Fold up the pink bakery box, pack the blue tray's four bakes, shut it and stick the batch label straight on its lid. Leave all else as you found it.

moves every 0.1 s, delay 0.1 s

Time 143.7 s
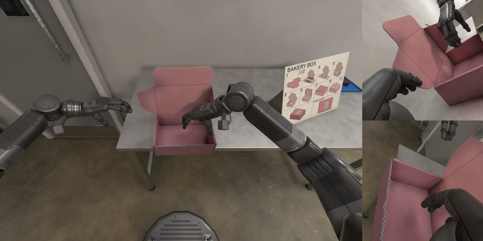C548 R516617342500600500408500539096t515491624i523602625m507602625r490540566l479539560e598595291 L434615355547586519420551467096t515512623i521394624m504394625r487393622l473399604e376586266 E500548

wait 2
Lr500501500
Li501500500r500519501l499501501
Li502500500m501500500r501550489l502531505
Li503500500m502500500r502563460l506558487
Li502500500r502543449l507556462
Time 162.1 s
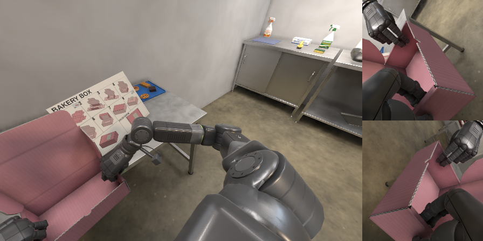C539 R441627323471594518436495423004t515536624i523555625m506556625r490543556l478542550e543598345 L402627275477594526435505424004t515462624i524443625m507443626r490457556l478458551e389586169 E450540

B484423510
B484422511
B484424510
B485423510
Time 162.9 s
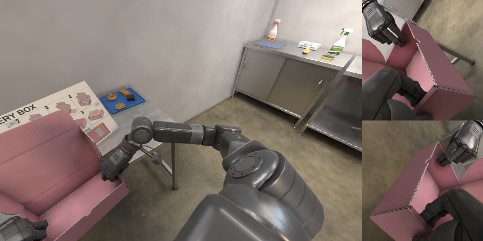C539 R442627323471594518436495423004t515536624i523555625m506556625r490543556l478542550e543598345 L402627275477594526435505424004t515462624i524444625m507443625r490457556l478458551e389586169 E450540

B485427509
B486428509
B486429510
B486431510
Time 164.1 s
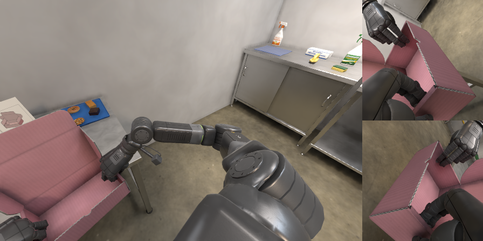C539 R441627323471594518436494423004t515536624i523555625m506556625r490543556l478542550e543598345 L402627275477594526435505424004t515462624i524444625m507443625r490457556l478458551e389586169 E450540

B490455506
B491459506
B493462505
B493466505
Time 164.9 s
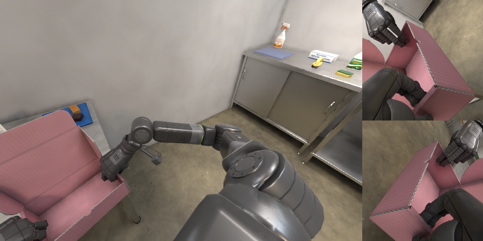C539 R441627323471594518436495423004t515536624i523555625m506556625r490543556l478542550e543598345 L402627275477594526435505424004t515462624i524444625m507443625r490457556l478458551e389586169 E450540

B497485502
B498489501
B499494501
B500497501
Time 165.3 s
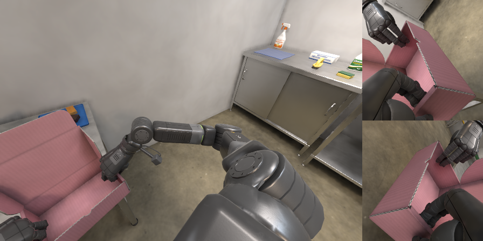C539 R441627323471594518436494423004t515536624i523555625m506556625r490543556l478542550e542598344 L402627275477594526435505424004t515462624i524444625m507443625r490457556l478458551e389586168 E450540

B500497503
B500492508
B500486514
B501480520
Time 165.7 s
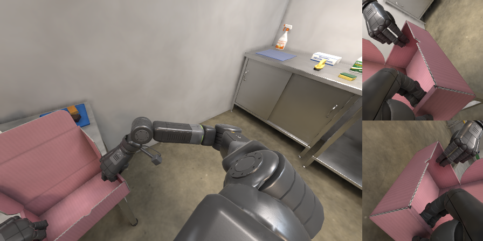C539 R442627323471594518436495423004t515536624i523555625m506556625r490543556l478542550e544598346 L402627275477594526436506424004t515462624i524444625m507443625r490457556l478458551e390586170 E450540

B501474524
B502468530
B502463535
B503459540
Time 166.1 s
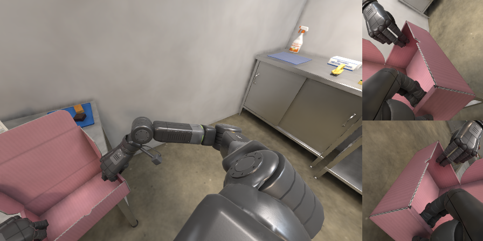C539 R442627323471594518436495423004t515536624i523555625m506556625r490543556l478542550e544598345 L402627275477594526435506424004t515462624i524444625m507443625r490457556l478458551e389586170 E450540

B503454544
B504449549
B504445553
B505442557
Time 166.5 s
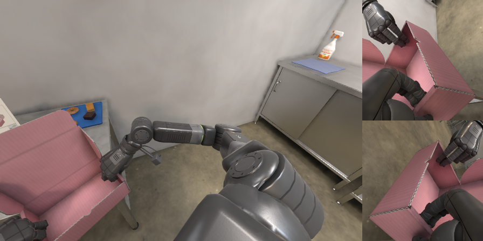C539 R442627323471594518436495423004t515536624i523555625m506556625r490543556l478542550e543598345 L402627275477594526436506424004t515462624i524444625m507443625r490457556l478458551e389586169 E450540

Rt503525489i498489495m499490495 B505437561
B506435563
B506432566
B506430568
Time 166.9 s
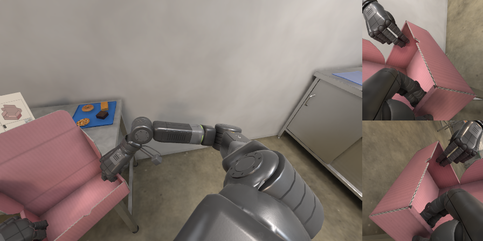C539 R441627323471594518436495423004t515537624i524555625m506556625r490543556l478542550e543598345 L402627275477594526436505424004t515462624i524444625m507443625r490457556l478458551e389586169 E450540

B506428570
B507428570
B507426572
B507425572
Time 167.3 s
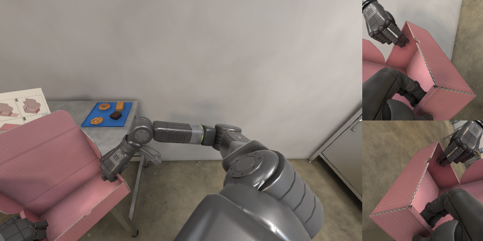C539 R441627323471594518436495423004t515537624i524555625m506556625r490543556l478542550e543598345 L402627275477594526436506424004t515462624i524444625m507443625r490457556l478458551e389586170 E450540

R500500501 B507426571
B507426572
B507427571
B506429568
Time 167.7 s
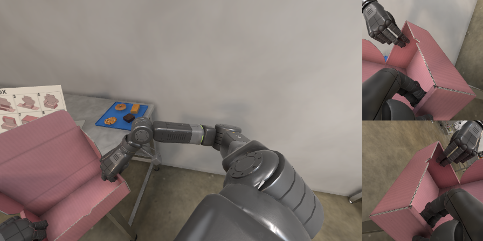C539 R441627323471594518436495423004t515537624i524555625m506556625r490543556l478542550e543598341 L402627275477594526435505424004t515462624i524444625m507443625r490457556l478458551e385586169 E450540

B506430567
B506434564
B506436562
B505439559
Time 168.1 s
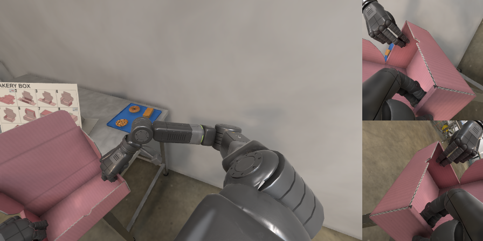C539 R441627323471594518436495423004t515537624i524555625m506556625r490543556l478542550e543598345 L402627275477594526436505424004t515462624i524444625m507443625r490457556l478458551e389586169 E450540

L499500500 B504443556
B504447552
B504451547
B503456542
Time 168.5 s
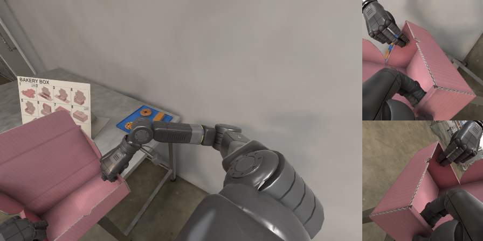C539 R441627323471594518436494423004t515537624i524555625m506556625r490543556l478542550e543598342 L401627275477594526435505424004t515462624i524444625m507443625r490457556l478458551e386586169 E450540

B502460538
B502466533
B502471529
B501477523
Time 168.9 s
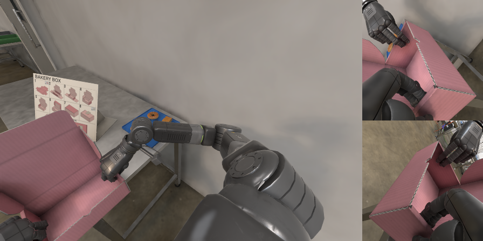C539 R441627323471594517436494423004t515537624i524555625m506556625r490543556l478542550e543598344 L401627275477594526435505424004t515462624i524444625m507443625r490457556l478458551e388586168 E450540

B501481518
B501488511
B500494506
hold
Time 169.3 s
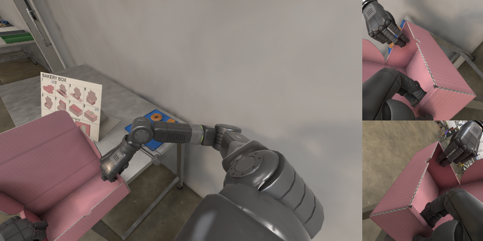C540 R441627323471594517436494423004t515537624i524555625m506556625r490543556l478542550e543598344 L401627275477594526436505424004t515462624i524444625m507443625r490457556l478458551e388586168 E450540

hold
hold
hold
hold
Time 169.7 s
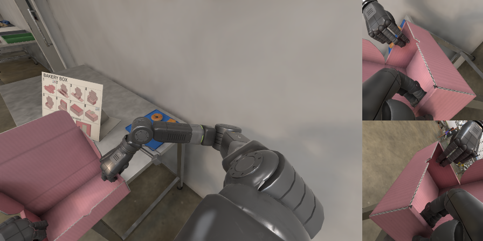C539 R442627323471594518436495423004t515537624i524555625m506556625r490543556l478542550e543598345 L402627275477594526436505424004t515462624i524444625m507443625r490457556l478458551e389586169 E450540

E503501
E521504
E552509
E586514
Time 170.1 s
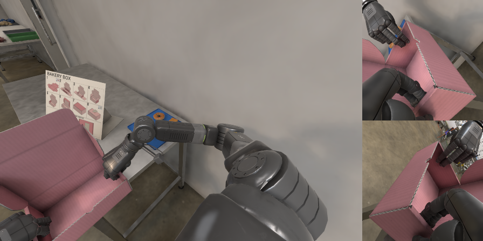C540 R445627325472594519433495426004t515537624i524555625m506556625r490543556l478542550e547597343 L403627279478594527433505426004t515462624i524444625m507443625r490457556l478458551e387586173 E452540

E611517
E618518
E605516
E573512
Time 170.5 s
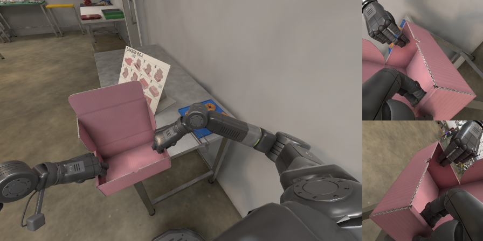C544 R489626340482594529408495461004t515537624i524555625m506556625r490543556l478542550e590596314 L432626316491594533408505461004t515462624i524444625m507443625r490457556l478458551e373584227 E477544

hold
hold
hold
hold
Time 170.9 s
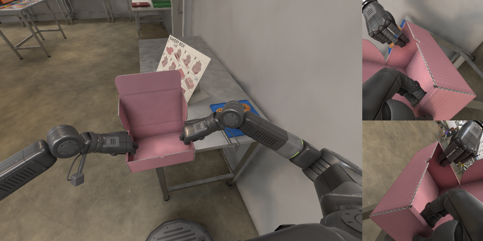C546 R510625341488594532402495479004t515537624i524555625m506556625r490543556l478542550e603596295 L449625327498594534402505480004t515462624i524444625m507443625r490457556l478458551e374584251 E488546

hold
hold
R507501513 L507501513
R514502527 L514503527
R519504537 L519504537
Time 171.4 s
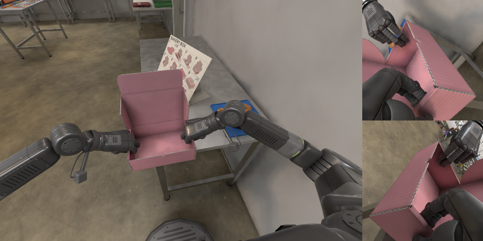C546 R513626346488594532402495479004t515537624i524555625m506556625r490543556l478542550e604595296 L452626332498594534402506480004t515462624i524444625m507443625r490457556l478458551e377586257 E488546

R519504537 L520503538
R519504535 L519503537
R519503534 L519503535
R518503534501501500500 L519503535501501500500
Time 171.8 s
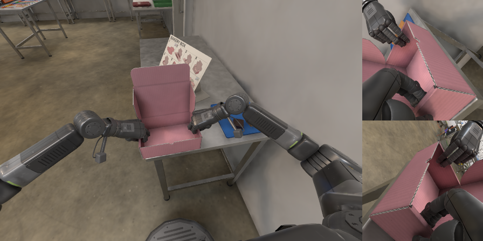C546 R520628359488594531402494479004t515537624i524555625m506556625r490543556l478542550e602594298 L459628347498594534402505480004t515462624i524444625m507443626r490457556l478458551e386589269 E488546

R517503533 L518503533
R514504527 L514504527
R509506518 L510506518
R504508508t503524490i498488496m499489494 L505508508
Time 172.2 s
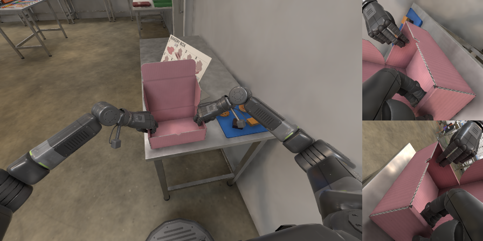C546 R525630370488594532402494480004t515537624i524555625m506556625r490543556l478542550e599593301 L464630357498594534402505481004t515462624i524444625m507443625r490457556l478458551e393589276 E488546

R501508501t502518493i498491497m500491496 L501509502t501482493i498509496m499510495
R499506498t501506498i499497499m500497499 L499506499t500494498i499503499m500504498
Rt500499500i499501500m500501500 Lt500501500i500499500m500499500
Rt500499500i500501500m500502500 Lt500501500i500498500m500498500
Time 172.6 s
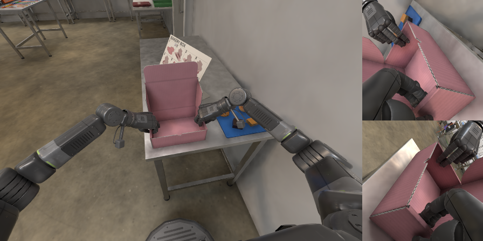C546 R526633371488594532402494480006t515535624i524556626m506556625r490543556l478542550e598594301 L465633359498594535402505481006t515464625i524443625m507443625r490457556l478458551e396591278 E488546

Rt500499500i500502500m500502500 Lt500501500i500498500m500498500
Rt500499500i500502500m500503500 Lt500502500i500498500m500498500
Rt500495500i500507500m500506500r500499501l500499501 Lt500505500i500495500m500494500r500501501l500501501
Rt500489500i500511500m500510500r500499502l501497503 Lt500511500i500489501m500490500r500501502
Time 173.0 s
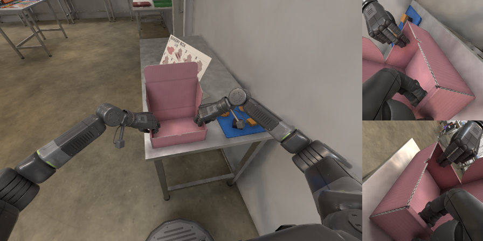C546 R526633371488594532402495480011t515533624i524558626m506559625r490543556l478542550e598594301 L465633359498594535402505481011t515466625i524441625m507441626r490457556l478458551e396591278 E488546

Rt500491500r500498506l500499504 Lt500509500i500492501r500502506l500501504
Rt500495500r500499504l501499503 Li500495500r500501504l501502506
Rm500502500l501500506 Lt500501500r500501507
Rr501498503 Lr500501505l500500503
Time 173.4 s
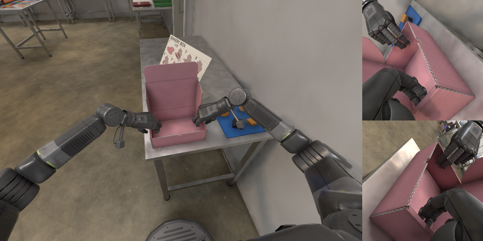C546 R526633371488594532402495480029t515524624i524569626m506568625r490541561l478540555e598594301 L465633359498594535402505481029t515475625i524432625m507431626r490459561l478460556e396591278 E488546

Rt500501500r501498503 Lr500501504l500500502
Rr500499503l500500502
Lr500500501
Rr500501501 Ll501500501
Rr500501501
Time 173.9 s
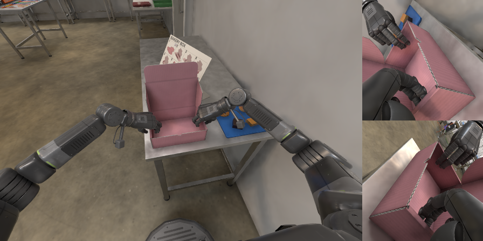C546 R526633371488594532402495480029t515525624i524569626m506569625r490540565l478539560e598594301 L465633359498594535402505481029t515475625i524432625m507431626r490460566l479460559e396591278 E488546

Rr500501501
Rr500500501
Rr500500501
hold
L499499499
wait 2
R500486497497500499500t500495500i500505500m500505500 L500486497497500499500t500505500i500495501m499495500
R501472495494500499500t500494500i500506500m500506500 L501473495494500499500t500506500i500493501m499494500
R502459492489500498500t500494500 L501459492489500498500i500494500
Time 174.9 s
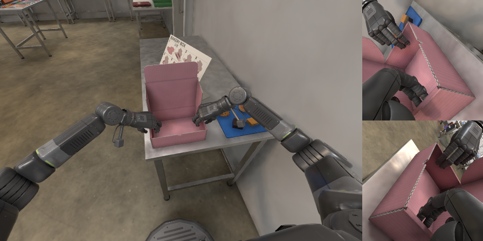C546 R526630371489595530402495480033t515523624i524571626m506571625r490540566l479539560e598594301 L465630358499595532402506481034t515477625i524429626m506429626r490460566l479460559e396590278 E488546

R503459489487499497500 L502460489486500498500
R503470492490499497500m500501500 L501470492489500498500
hold
hold
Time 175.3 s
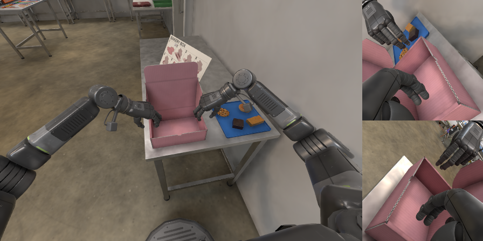C546 R528617367492598516402495480041t515518624i524575626m506575625r490540566l479539560e597587307 L466617355501598518402505480041t515481625i524425625m506425626r490460566l479460559e396583283 E488546

hold
hold
R517499483500511501500t500495500i500505500m500505500 L480497482499490498500e477498480
R537499469500521501500t500491500i500510500m500509500 L459494466497479497500
R553500468500527501500 L445493454497472496500
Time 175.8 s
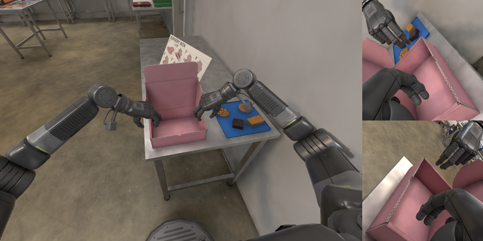C546 R529617366492598516402494484043t515518624i524576626m506576625r490540566l479539560e600587304 L464617353501598517403506476041t515481625i524425625m506425626r490460566l479460559e394583280 E488546

R555500482501527502500m500505500 L447491453497472495500
R558504502500528502500 L446493456497472495500
R557505514500526501500 L445494458496472496500
R539504513500517501500e516481483 L446495458496472496500
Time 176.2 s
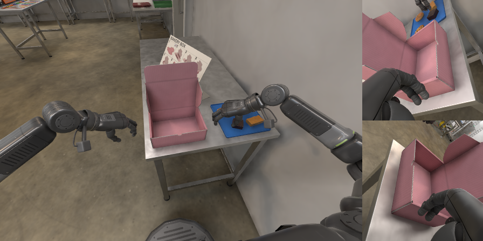C546 R554619360497598519404492525060t515510624i524584626m506584625r490540566l479539560e622578283 L440614335501599514422510438041t515481625i524425625m506425626r490460566l479460559e371579251 E488546

R518501506 L446494457495472496500
L447492457496472496500
L450491460496474496500
L467494474497483497500
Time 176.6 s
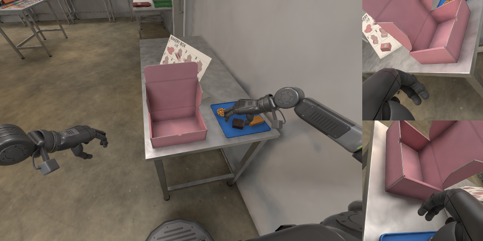C546 R561619362498598520407491535060t515510624i524584626m506584625r490540566l479539560e624575281 L422612319502599510447510415041t515481625i524425625m506425626r490460566l479460559e364568230 E488546

L486497490
hold
L500500502
hold
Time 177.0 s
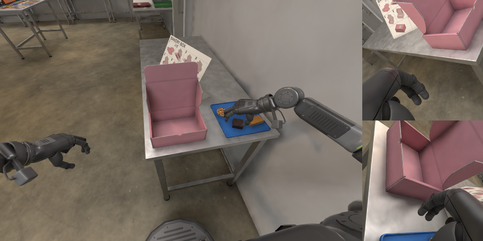C546 R561619363498598520407491535060t515510624i524584626m506584625r490540566l479539560e624575281 L413610313504600508461509408041t515481625i524425625m506425626r490460566l479460559e362559220 E488546

hold
hold
L500500500
hold
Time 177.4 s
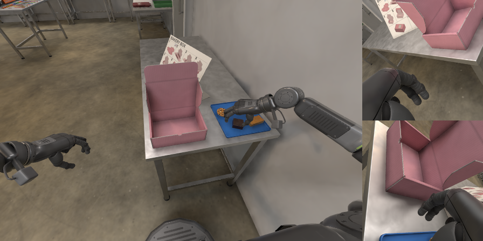C546 R561619362498598520407492535060t515510624i524584626m506584625r490540566l479539560e624575281 L414611313504600508461509408041t515481625i524425625m506425626r490460566l479460559e363559220 E488546

hold
B502504500
B507515500
B514528500
B518536500
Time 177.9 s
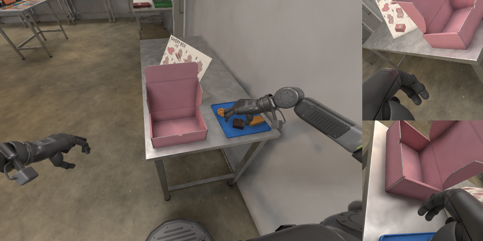C546 R560619363498598520407491535060t515510624i524584626m506584625r490540566l479539560e620575282 L413610313503600508461508408041t515481625i524425625m506425626r490460566l479460559e358559221 E488546

B517533500
B511522500
hold
hold
